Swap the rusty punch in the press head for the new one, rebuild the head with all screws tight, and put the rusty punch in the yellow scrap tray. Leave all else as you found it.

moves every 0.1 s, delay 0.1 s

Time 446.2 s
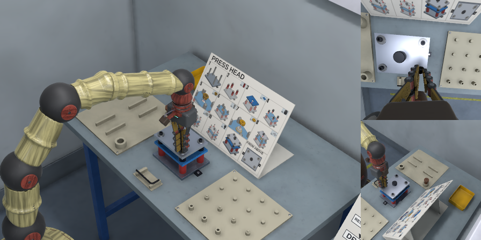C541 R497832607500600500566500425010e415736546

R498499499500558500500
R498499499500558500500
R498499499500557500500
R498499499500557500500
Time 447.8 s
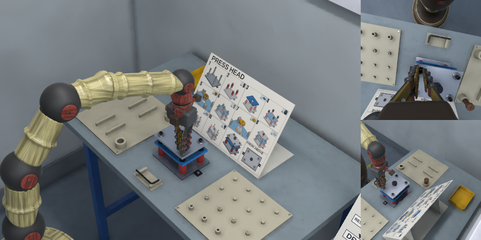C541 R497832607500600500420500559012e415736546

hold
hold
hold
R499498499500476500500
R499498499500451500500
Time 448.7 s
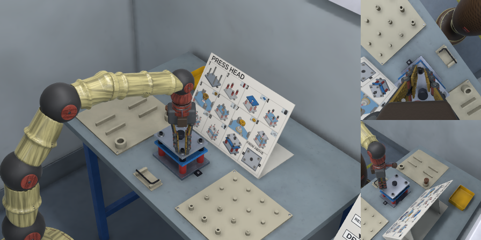C541 R497832607500600500401500485021e415736546

R499499499501442500500
R500498499501442500500
R500498499500442500500
R500498499500442500500
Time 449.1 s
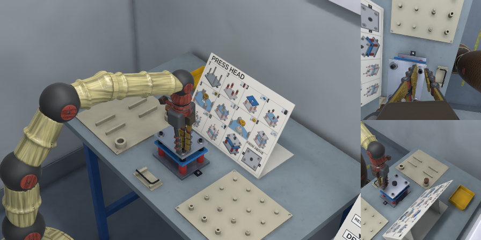C541 R497832606500600500448500414021e415736546

R499499500500442500500
R500498499500442500500
R500498499500442500500
R500498500500442500500
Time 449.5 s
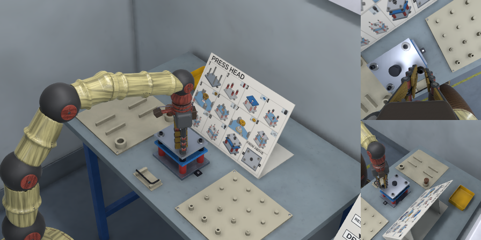C541 R497832607500600500532500405021e415736546

R499499500500442500500
R499499500500442500500
R499499499500442500500
R499498500500442500500
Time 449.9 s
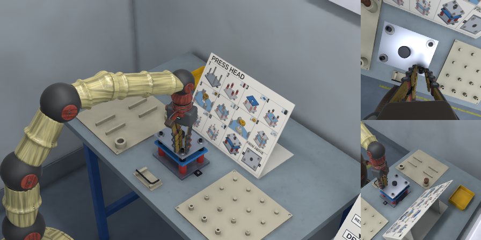C541 R497832607500600500593500464021e415736546

R499498500500442500500
R499498500500442500500
R499499499500442500500
R499499499500442500500
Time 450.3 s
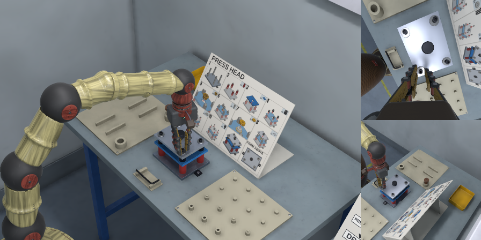C541 R497832607500600500588500548021e415736546

R498499499500442500500
R498498500500442500487
R499498500501442500500
R499498500501446500500
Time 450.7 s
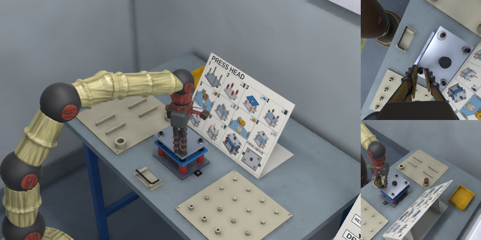C541 R497832607500600500519500598021e415736546

R499499499500466500500
R499498499500487500500
R499498499500498500500
hold
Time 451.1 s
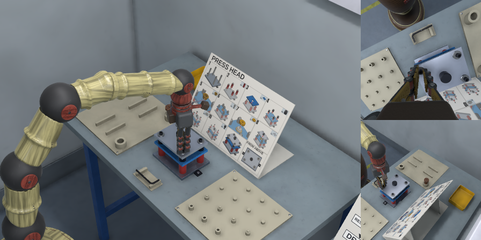C541 R497832607500600500467500594011e415736546

hold
R499498499500500500496
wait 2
R499498500500524500500
R500498500500549500500
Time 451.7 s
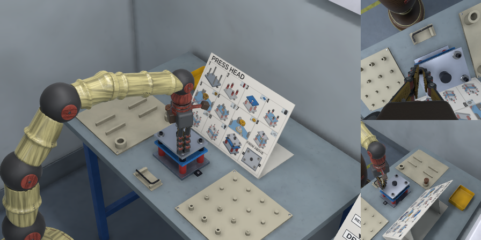C541 R497832607500600500471500596011e415736546

R500498499500558500500
R500498499500558499504
R500498499500557499500
R500498499500557500500
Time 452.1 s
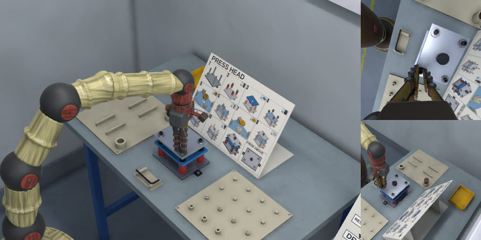C541 R497832607500600500554500584010e415736546

R499498499500558500500
R499498498499558500500
R499498498500558500500
R499498498500558500500
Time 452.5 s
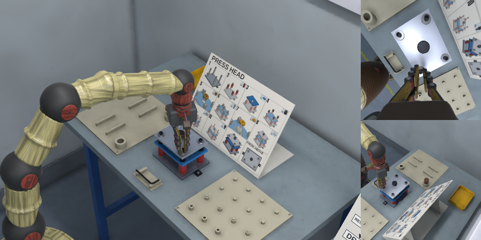C541 R497832607500600500599500514010e415736546

R499498498500558500500
R498498499500558500500
R498498499500558500500
R498498499500558501500
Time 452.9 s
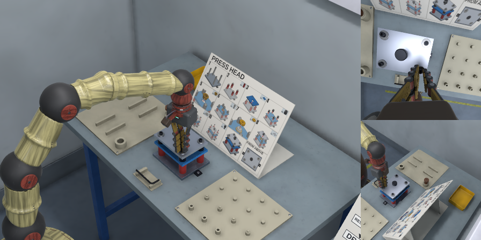C541 R497832607501600500574500433010e415736546

R498498499500558501500
R498498499500558500500
R498499499500558500500
R498499499500558500500
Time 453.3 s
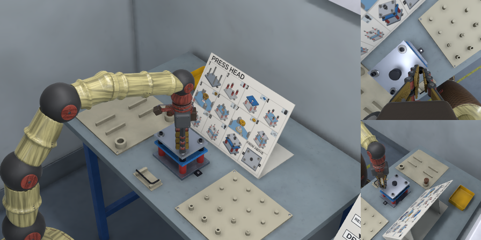C541 R497832607500600500496500400010e415736546

R499499499500558500500
R499499499500558500500
R499499499500558500500
R499499499500558500500
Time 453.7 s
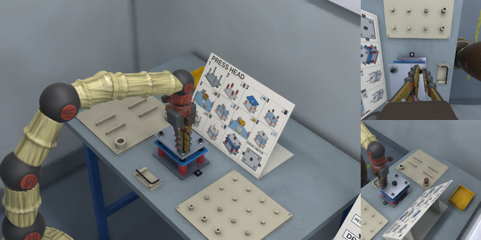C541 R497833607500600500421500439010e415736546

R499499499500558500500
R499499499500558500500
R499499499500558500500
R499499499500554500511
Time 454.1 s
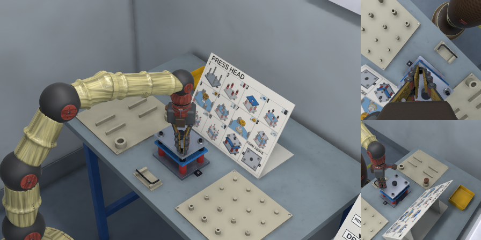C541 R497833607500600500402500521010e415736546

R499499499500535500500
R499499499499514500500
hold
R499499499500500500500
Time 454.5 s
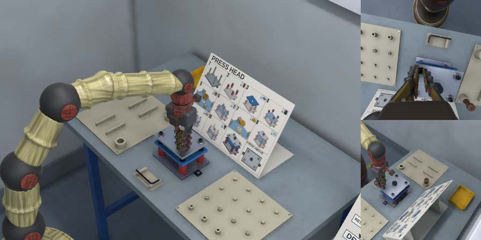C541 R497833607500600500420500560015e415736546

hold
hold
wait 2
R499498500500476500500
R499498500500451500500
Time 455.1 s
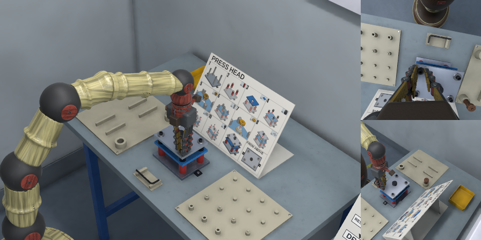C541 R497833607500600500420500560021e415736546

R499498499500442500500
R499498498500442501500
R499498498500442501500
R500499499501442500500
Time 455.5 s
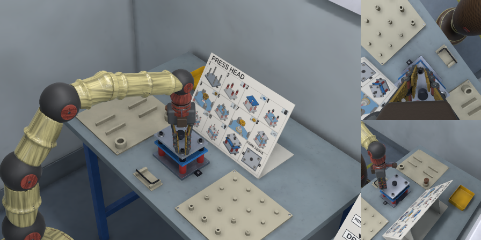C541 R497832607500600500401500485021e415736546

R499499499501442500500
R499498499500442500500
R500498499500442500500
R500499500500442500500
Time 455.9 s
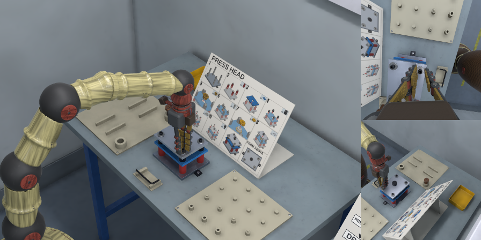C541 R497833606500600500448500415021e415736546

R500499500500442500500
R499498499500442500500
R499498499500442500500
R499498499500442500500
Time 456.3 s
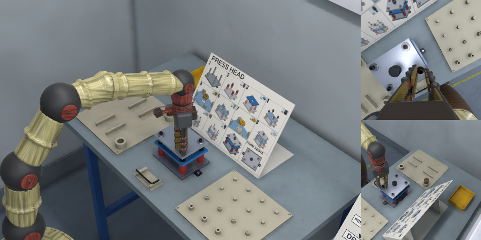C541 R497833607500600500532500405021e415736546

R500498500500441500500
R500499500500441500500
R499499500500442500500
R499499500500442500500
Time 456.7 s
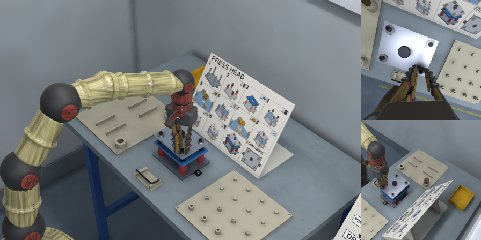C541 R497833607500600500593500464021e415736546

R499498500500442500500
R499498499500442500500
R499498499500442500500
R499498500500442500500
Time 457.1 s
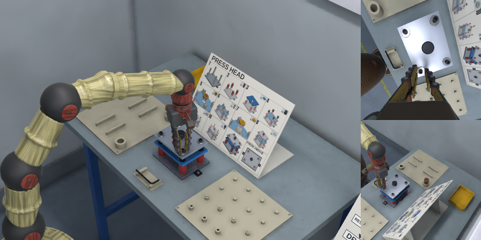C541 R497833607500600500587500549021e415736546

R499499500500442500500
R499499500500442500487
R498499499500442500500
R498498499501446500500
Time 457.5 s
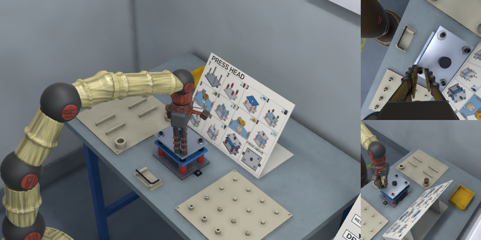C541 R497833607500600500519500598021e415736547

R499498499501466500500
R500498499500488500500
hold
hold
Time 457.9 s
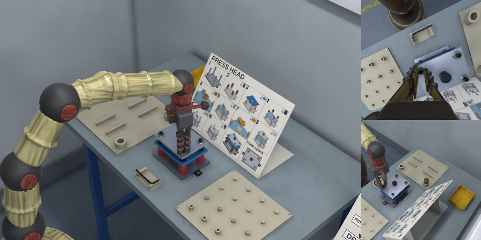C541 R497833607500600500467500595013e415736546

R499498499500500500497
hold
R499498499500500500497
hold
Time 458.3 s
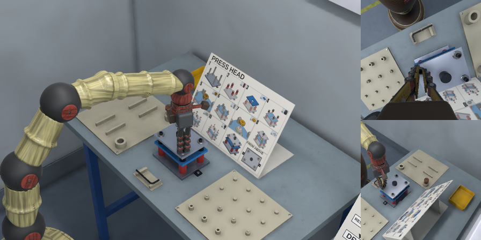C541 R497833607500600500467500594009e415736546

hold
R499499499500525500500
R499499499500549500500
R499499499500557500500
R499499499500557500500
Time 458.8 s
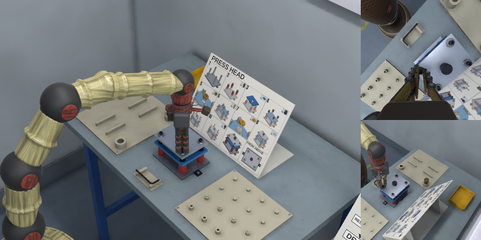C541 R497833607500600500513500599009e415736546

R499499499500558500500
R499499499500558500500
R499499499500558500500
R499499499500558500500
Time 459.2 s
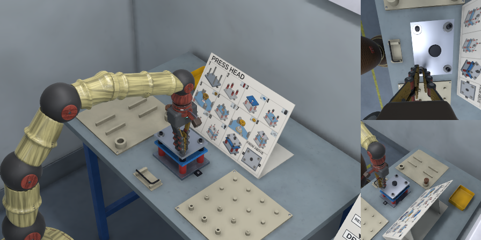C541 R497833607500600500584500554009e415736546

R499499499500558500500
R499499499500558500500
R498499499500558500500
R498499499500558500500
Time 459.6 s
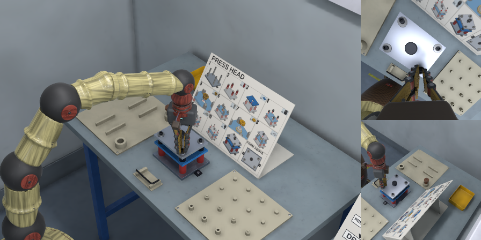C541 R497833607500600500596500470009e415736546

R498499499500558500500
R498499499500558500500
R498499499500558500500
R498499499500558500500
